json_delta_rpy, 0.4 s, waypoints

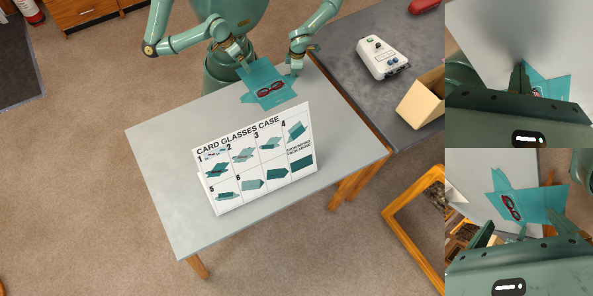R 314 -89 107, 42 34 -84, -90 8 -42, 110. L 389 120 15, 0 0 -100, 88 -48 0, 0. Base. Camera 1178 -553 1201, -45 17 -88, 45 89 -6

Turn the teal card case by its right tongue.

{"right": {"position": {"x": 0.0, "y": 0.1, "z": 0.0}}, "left": {"position": {"x": 15.7, "y": 3.4, "z": 0.6}, "rotation": {"roll": 0.1, "pitch": 0.1, "yaw": -9.5}}}
